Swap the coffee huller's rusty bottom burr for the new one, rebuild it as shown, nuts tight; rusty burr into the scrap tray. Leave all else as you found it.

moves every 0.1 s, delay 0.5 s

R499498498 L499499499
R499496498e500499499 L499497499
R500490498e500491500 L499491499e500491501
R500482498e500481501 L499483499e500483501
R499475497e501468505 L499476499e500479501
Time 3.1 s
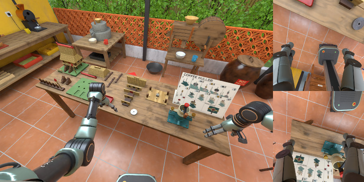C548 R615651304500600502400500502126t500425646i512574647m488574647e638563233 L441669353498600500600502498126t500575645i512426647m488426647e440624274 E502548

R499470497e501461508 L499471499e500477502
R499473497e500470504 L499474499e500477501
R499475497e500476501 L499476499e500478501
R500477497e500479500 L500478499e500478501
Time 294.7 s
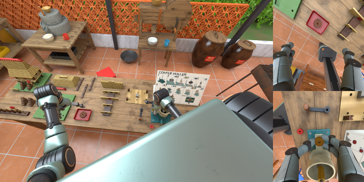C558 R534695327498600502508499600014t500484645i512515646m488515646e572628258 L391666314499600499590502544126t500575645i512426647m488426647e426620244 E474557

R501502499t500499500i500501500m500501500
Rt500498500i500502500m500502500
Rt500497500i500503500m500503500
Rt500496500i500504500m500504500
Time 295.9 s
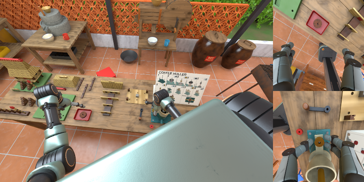C558 R534697327498600502508499600029t500477645i512523646m488522646e572628257 L391666314499600499590502544126t500575645i512426647m488426647e426620244 E474557

R493497493499500497500
R488496488498500495500
R501497488
R518498492m500494499
R526497501m500490498
R525498510i500494499m500493499
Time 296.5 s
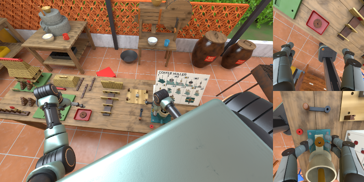C558 R534697327499600501508499600029t500476645i512523646m488522646e572628257 L391666314499600499590502544126t500575645i512426647m488426647e426620244 E474557

R511499517i500492499m500498500
R493500519i500497500m500501501
R477500514
R468500505m500501500
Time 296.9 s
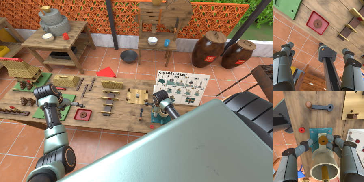C558 R537696324502600500508499600034t500476645i512530647m488526647e572628255 L391666314499600499590502544126t500575645i512426647m488426647e427620244 E474557

R465499497
R475499490t500508499
R494499481
R512498478t500501500
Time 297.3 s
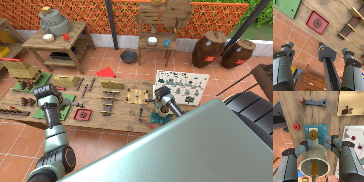C558 R537696331503600499508500600030t500476645i512522646m488522647e573627262 L390665314498600499590502544126t500575645i512426647m488426647e425620245 E474557

R526499484
R533501492
R531501502m500490498
R524501510499501499500m500493499
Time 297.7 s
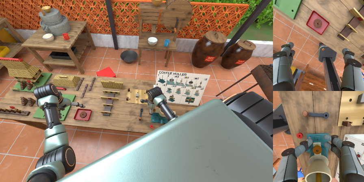C558 R527696329503600500508500600030t500476645i512523647m488523646e562630260 L391666314499600499590502544126t500575645i512426647m488426647e427620244 E474557

R507501516i500493499m500498500
R491499518i500498499
R477498512m500501500
R470498505m500501500
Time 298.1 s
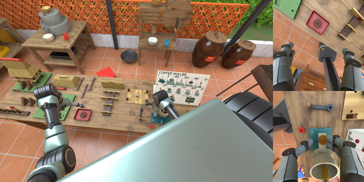C558 R536696325502600501508499600034t500476645i512529648m488526647e571628255 L391666314499600499590502544126t500575645i512426647m488426647e427620244 E474557

R467496497i500501500
R475497489t500508498
R493499480t500504499
R510500478t500501500
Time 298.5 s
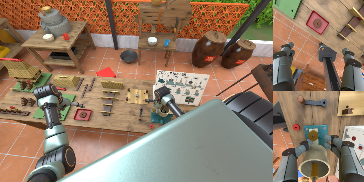C558 R538697331503600500508500600030t500475646i512522646m488522646e573628262 L390666314498600499590502544126t500575645i512426647m488426647e426620244 E474557

R525500484
R534500491t500499500
R533501501m500489498
R526501510m500490498
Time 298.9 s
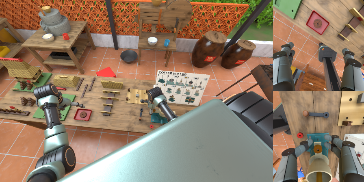C558 R527696328503600500508500600030t500476645i512523646m488523646e562630260 L391666314499600499590502544126t500575645i512426647m488426647e427620244 E474557

R508500517i500492499m500497500
R491498521i500497500
R476498515m500502500
R470499504m500501500
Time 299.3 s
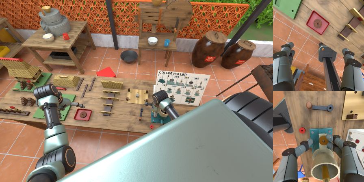C558 R536696324502600501508499600035t500476645i512530648m488527647e571628254 L391666314499600499590502544126t500575645i512426647m488426647e427620244 E474557

R468497496
R477498488t500509499
R494499480t500504499
R511499479t500501500
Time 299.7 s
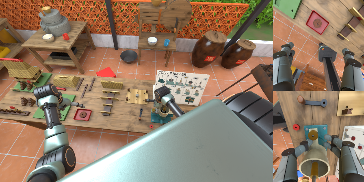C558 R537696332503600499508500600031t500474646i512523647m488522647e573628262 L390665314498600499590502544126t500575645i512426647m488426647e426620245 E474557

R526499485
R535500490
R534500500m500490498
R527501509
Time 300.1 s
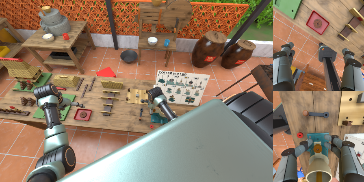C558 R527696328503600500508500600030t500476645i512523647m488523646e562630260 L391666314499600499590502544126t500575645i512426647m488426647e427620244 E474557

R509500517i500492498m500498500
R490499519i500497499
R475499514i500499500m500501500
R468498505
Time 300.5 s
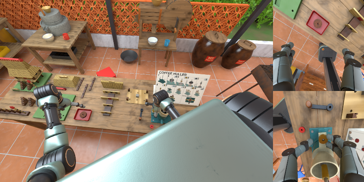C558 R537696324502600501508499600035t500476645i512530648m488526647e572628255 L391666314499600499590502544126t500575645i512426647m488426647e427620244 E474557

R467497495i500501500
R477499487t500508498
R494501479t500504499
R509501479t500501500
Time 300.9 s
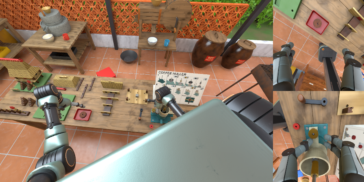C558 R538696331503600500508500600030t500476645i512522646m488522647e574627262 L390666314498600499590502544126t500575645i512426647m488426647e426620245 E474557

R523500485
R534500491
R532500501m500488498
R525501509i500494499m500491499
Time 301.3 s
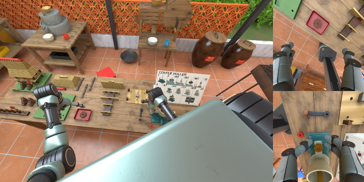C558 R528696328503600500508500600030t500476645i512523646m488523646e563630259 L391666314499600499590502544126t500575645i512426647m488426647e427620244 E474557

R507500517i500491499m500497500
R490498520i500496500m500501500
R475498514i500499500
R469499505
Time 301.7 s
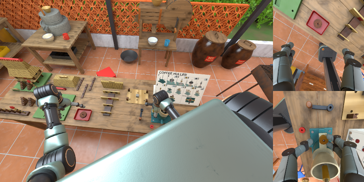C558 R537696324502600501508499600036t500476645i512531648m488526647e571628254 L391666314499600499590502544126t500575645i512426647m488426647e427620244 E474557

R468499496
R477500489t500507498
R489501489t500503499
Rt500501500
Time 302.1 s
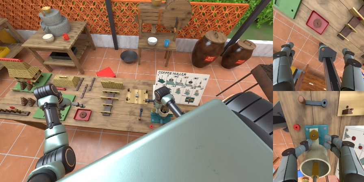C558 R537696331503600500508500600030t500475646i512522647m488522646e573628262 L390666314498600499590502544126t500575645i512426647m488426647e426620245 E474557

hold
R501499499
hold
hold
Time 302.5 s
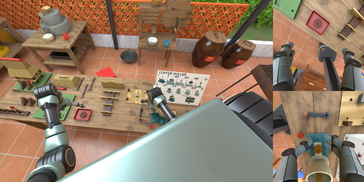C558 R527697329503600500508500600030t500476645i512523647m488523646e562630260 L391666314499600499590502544126t500575645i512426647m488426647e427620244 E474557

R505499491
R513499483
R525499484
R534499491m500496500
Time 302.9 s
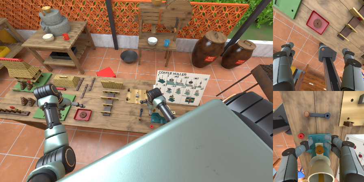C558 R526697328503600500508500600030t500476645i512523647m488523646e560630258 L390666314499600499590502544126t500575645i512426647m488426647e426620244 E474557

R532500501m500489498
R526501509m500490498
R509501516i500492498m500497499
R491499521i500497499m500500501
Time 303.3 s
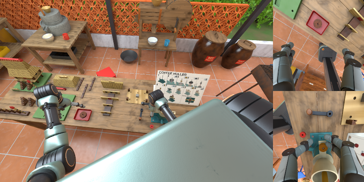C558 R530696325502600501508499600033t500476646i512523647m488530648e564630255 L391666314499600499590502544126t500575645i512426647m488426647e427620244 E474557

R475498515i500499500m500502501
R467498506
R466497497
R476497490t500508498
